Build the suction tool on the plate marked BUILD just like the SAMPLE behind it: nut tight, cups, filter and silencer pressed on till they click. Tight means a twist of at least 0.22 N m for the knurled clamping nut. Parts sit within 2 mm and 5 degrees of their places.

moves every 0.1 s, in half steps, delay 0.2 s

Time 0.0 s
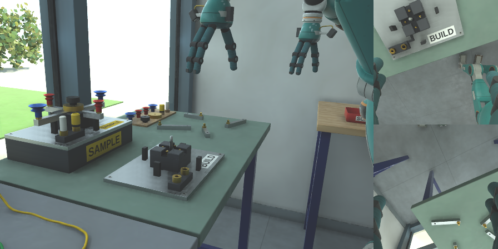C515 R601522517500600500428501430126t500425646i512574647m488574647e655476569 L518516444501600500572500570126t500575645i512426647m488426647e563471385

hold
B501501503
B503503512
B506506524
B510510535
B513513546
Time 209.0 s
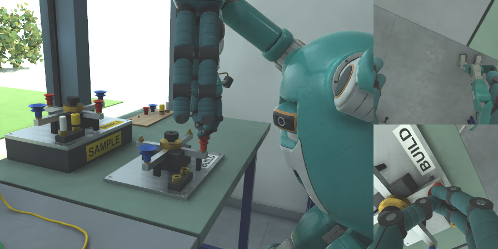C515 R512555435499600500564500423000t500499643i512503645m488503646e520469505 L503516340500600500505500600126t500575645i512426647m488426647e575471329

R500512500
R500514500
R500516500t500499500
R499520502i500503502m500503501
R499522502i500504502
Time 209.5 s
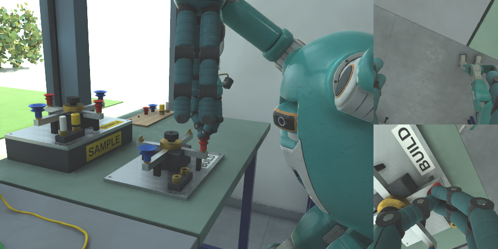C515 R513555435499600500563500423000t500496644i512503644m488502645e520469505 L503516340500600500505500600126t500575645i512426647m488426647e575471329

R499522502
R497524501501500498500e496506494
Ri500505503
Rm500505503
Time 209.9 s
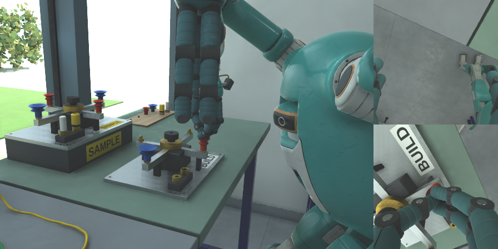C515 R513556434499600499563500423000t500495643i512502643m488501643e520469504 L503516340500600500505500600126t500575645i512426647m488426647e575471329

R498522504t500499500
hold
R498520504
R498512504i500506503
R498502504
R499496502t500499500i500506503m500505503
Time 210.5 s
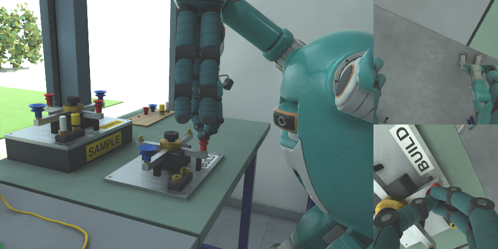C515 R513556435500600499563500423000t500495643i512502643m488502643e520469504 L503516340500600500505500600126t500575645i512426647m488426647e575471329

R499490502
Rt500492501i500508502m500509502
R500496500t500483502i500516502m500517502
Rt500477502i500521501m500522501
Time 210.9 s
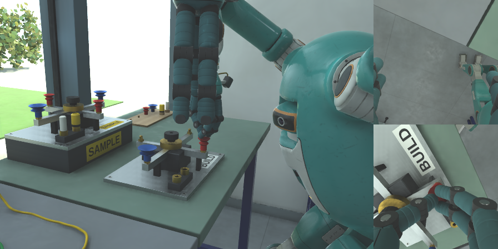C515 R512555435500600500563500423000t500494643i512507646m488506646e520469505 L503516340500600500505500600126t500575645i512426647m488426647e575471329

Rm500518500
Rm500510499
Ri500503499
Rt500499500
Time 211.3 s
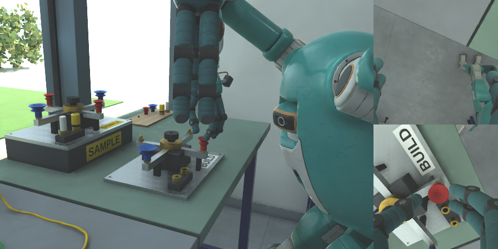C515 R512554435500600500563500423037t500472645i512527647m488526647e520468505 L503516340500600500505500600126t500575645i512426647m488426647e575471329

hold
Rt500501500
Rm500499500
Ri500499500
Rt500501500
hold
R501510498
R501522498
R501528498
R501526498e497506492
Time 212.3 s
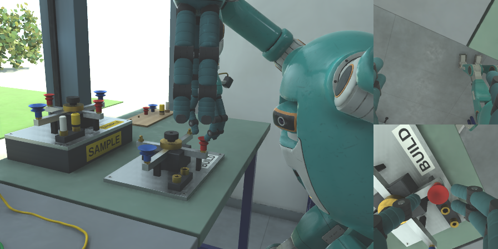C515 R513555435500600500563500423039t500472645i512527646m488527647e520469505 L503516340500600500505500600126t500575645i512426647m488426647e575471329

R500516500
hold
hold
Rt500504500i500496500m500496500
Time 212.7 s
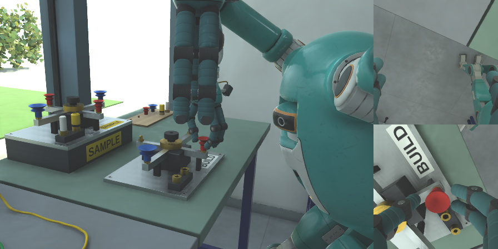C515 R513560435500600500563500423038t500472645i512527646m488527647e519470503 L503516340500600500505500600126t500575645i512426647m488426647e575471329

Rm500495500
Rt500504500i500496500m500495500
Rt500504500i500496500m500495500
Rt500504500i500496500m500495500
Rt500504500i500496500m500495500
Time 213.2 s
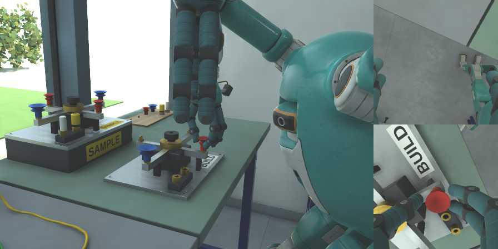C515 R513560435500600500563500423030t500476645i512523646m488523647e519470503 L503516340500600500505500600126t500575645i512426647m488426647e575471329

Rt500504500i500496500m500495500
Rt500504500i500496500m500495500
Rt500504500i500496500m500495500
Rt500504500i500499500m500499500
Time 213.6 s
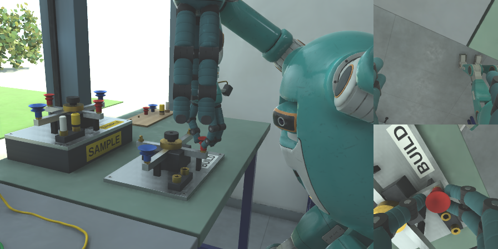C515 R513560435500600500563500423021t500480645i512519646m488518647e519470503 L503516340500600500505500600126t500575645i512426647m488426647e575471329

Rt500499500m500499499
Rt500505498i500496499m500495498
Rt500510496i500491497m500490496
Rt500515494i500488496m500487495
hold
R500500500i500489496m500488496
hold
hold
R500498500
R500496500
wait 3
Rt500507497i500494498m500494498
Rt500501500i500499500m500499500
Rt500498500i500502500m500502500
Rt500497500i500503500m500503500
Rt500497500i500504500m500504500
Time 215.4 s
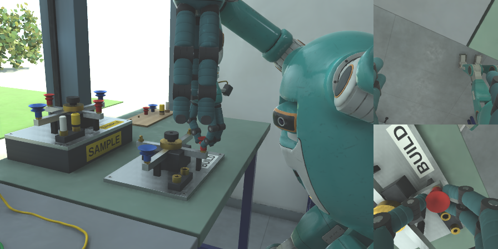C515 R513560435500600500563500423016t500483645i512517647m488515647e519470503 L503516340500600500505500600126t500575645i512426647m488426647e575471329

Rt500495500i500505500m500506500
Ri500503500
hold
hold
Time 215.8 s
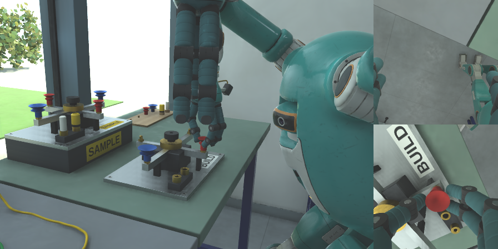C515 R513559435500600500563500423025t500479645i512522647m488520647e519470503 L503516340500600500505500600126t500575645i512426647m488426647e575471329

hold
R500488500t500495500i500505500m500505500
R499464502
R492454521t500493500i500507500m500506500
R481462555500502500500i500504500e511480557
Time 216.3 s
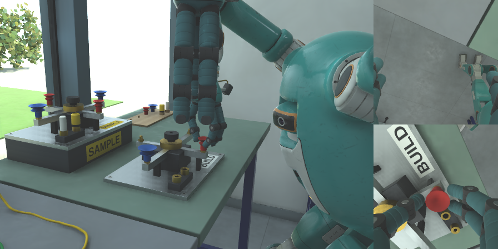C515 R513558435500600500563500423030t500476645i512523647m488523647e519470504 L503516340500600500505500600126t500575645i512426647m488426647e575471329

R469478587500504500500e511486584
R464492607500506500500e510496599
R459500616500506500500e512508605
R458504618500506500500e519512604
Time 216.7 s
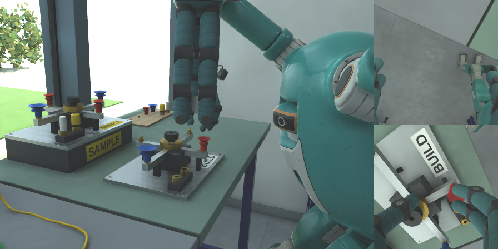C515 R509550445500600499562500422042t500470645i512529647m488529647e522466515 L503516340500600500505500600126t500575645i512426647m488426647e575471329

R458506618503506499500e523516597
R458504618503508499500e528516591
R458506618502508501500e533520586
R459506616500506500500e535524581
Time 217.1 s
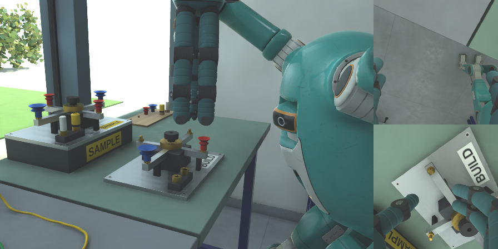C515 R500551470500600499559499419043t500469645i512529647m488529647e525469538 L503516340500600500505500600126t500575645i512426647m488426647e575471328

R458504618502506501500e536524574
R459504616502508501500e538522566
R459506616502508501500e536522557
R458508618500508500500e532524548
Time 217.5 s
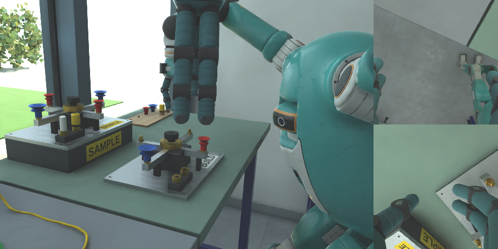C515 R491552496500600499554499416043t500469645i512529647m488529647e533474555 L503516340500600500505500600126t500575645i512426647m488426647e575471329

R456504617500508500500
R459504616502506501500
R459506616502506501500
R458506618502508501500e512518520
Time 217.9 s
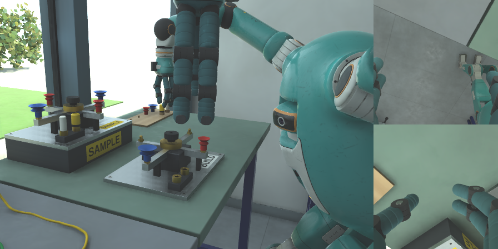C515 R482553521500600499549499413043t500469645i512529647m488529647e540479567 L503516340500600500505500600126t500575645i512426647m488426647e575471329

R458504618502508501500e505514512
R457504615502506501500e497516505
R459508616502506501500e487518500
R459508616502506501500
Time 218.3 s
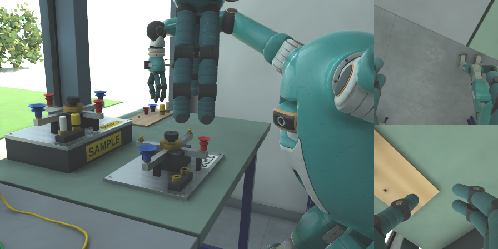C515 R473554546500600499545499411043t500469645i512529647m488529647e543483571 L503516340500600500505500600126t500575645i512426647m488426647e575471329

R461514608502506501500
R465526596500506500500
R473534571
R484540541502502501500
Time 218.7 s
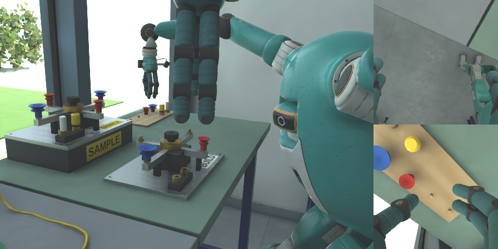C515 R466555568500600500541500409043t500469645i512529647m488529647e539489571 L503516340500600500505500600126t500575645i512426647m488426647e575471329

R494534517
hold
hold
R500500500
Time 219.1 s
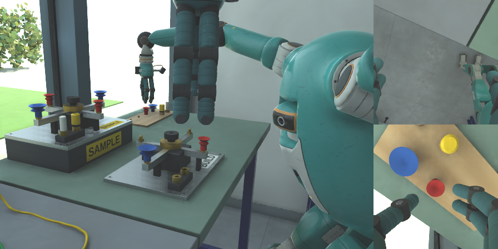C515 R461564581501600499539499408043t500469645i512529647m488529647e534495569 L503516340500600500505500600126t500575645i512426647m488426647e575471329

hold
R499512502t500502500i500498500m500498500
R497532501t500507499i500494499m500493499e499508497
R497546501t500502499i500498499m500497499e495514497
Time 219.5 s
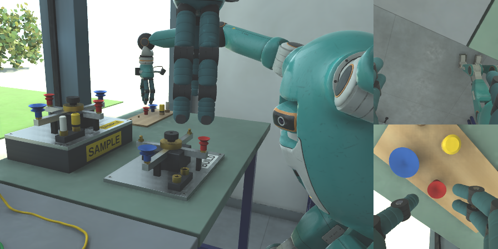C515 R461564582500600500539500408043t500469645i512529647m488529647e534495569 L503516340500600500505500600126t500575645i512426647m488426647e575471329

R498546499t500508498i500493498m500493498e493514496
R498530499t500498501i500501501m500502500e498512499
R500514500t500498501i500502501e500506500
hold
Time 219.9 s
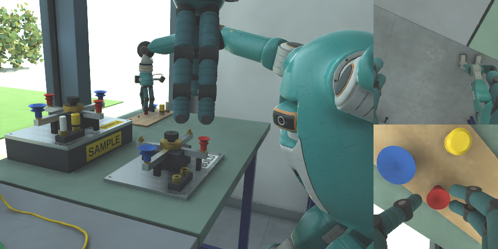C515 R460573582500600500539500408032t500475644i512524645m488524646e533498568 L503516340500600500505500600126t500575645i512426647m488426647e575471328

hold
Rt500504500i500495500m500496500
Ri500495500
Ri500495500
